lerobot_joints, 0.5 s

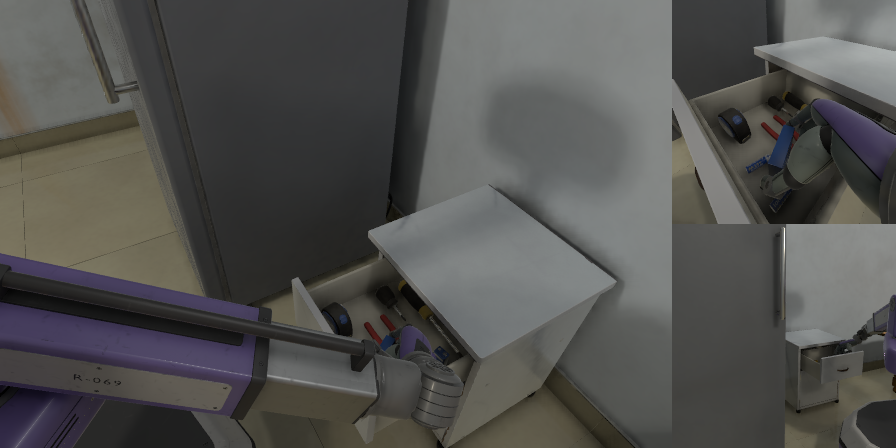R joints 72 67 117 50 -76 -60, 364 -437 80, 15 53 -83, 96 -29 -1, 51, tips 14 -1 122, 15 95 121, 7 35 80, -8 30 73, -17 30 64. Torso joints 269. Camera -80 -477 798, 71 20 -67, 28 -96 0
{"j1.pos": 71.7, "j2.pos": 67.3, "j3.pos": 117.3, "j4.pos": 49.9, "j5.pos": -76.0, "j6.pos": -59.8, "grip.pos": 55, "thumb_x.pos": 14.3, "thumb_y.pos": -0.7, "thumb_z.pos": 122.4, "index_x.pos": 14.7, "index_y.pos": 95.3, "index_z.pos": 120.9, "middle_x.pos": 6.8, "middle_y.pos": 34.7, "middle_z.pos": 80.0, "ring_x.pos": -8.3, "ring_y.pos": 29.6, "ring_z.pos": 73.2, "little_x.pos": -17.3, "little_y.pos": 30.4, "little_z.pos": 64.3, "t1.pos": 268.5}

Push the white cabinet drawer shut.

{"j1.pos": 71.7, "j2.pos": 71.4, "j3.pos": 100.9, "j4.pos": 49.2, "j5.pos": -78.6, "j6.pos": -56.6, "grip.pos": 54, "thumb_x.pos": 14.3, "thumb_y.pos": -1.0, "thumb_z.pos": 122.4, "index_x.pos": 15.7, "index_y.pos": 94.2, "index_z.pos": 120.9, "middle_x.pos": 5.8, "middle_y.pos": 35.7, "middle_z.pos": 86.0, "ring_x.pos": -8.5, "ring_y.pos": 31.0, "ring_z.pos": 77.5, "little_x.pos": -17.5, "little_y.pos": 32.4, "little_z.pos": 70.9, "t1.pos": 268.6}
